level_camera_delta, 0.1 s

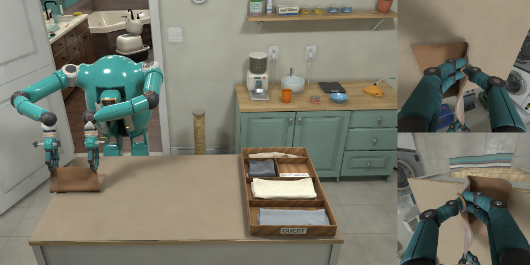R -728 964 1428, 0 92 -40, -1 40 92, 0, tips 0 -5 142, 12 5 144, -12 6 144. L -532 964 1432, 1 92 -40, 1 -40 -92, 0, tips 0 6 146, 12 -3 146, -12 -4 147. Base. Camera 1878, -2 48 87, 100 3 0

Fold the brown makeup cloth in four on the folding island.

R501514513495498500500t500516490i500488493m500488494 L501514515496498500501t500474484i500519490m500520489
